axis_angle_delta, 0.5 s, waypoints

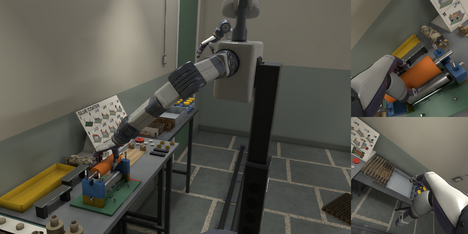R 341 -422 515, 0 0 -100, 100 0 0, 96, tips 15 -12 123, 21 106 124, 4 106 125, -13 107 122, -28 104 102. L 440 526 136, 6 4 -100, -100 -5 -6, 41, tips 15 -20 124, 21 -75 126, 4 -75 126, -12 -76 122, -27 -76 110. Base. Camera -241 1412 701, 37 -88 -30, -91 -40 4

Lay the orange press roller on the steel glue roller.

right position: -0.1 -0.1 0.0; rotation: 0.13 -0.99 -0.10 0.1
left position: -0.2 -0.2 -0.6; gripper: 2.7; thumb: 0.2 -3.3 -1.0; index: -0.1 1.9 -0.4; middle: 0.0 1.3 -0.4; ring: 0.0 0.5 -0.1; little: 0.1 0.1 0.0
base: 0.0 0.0 0.0
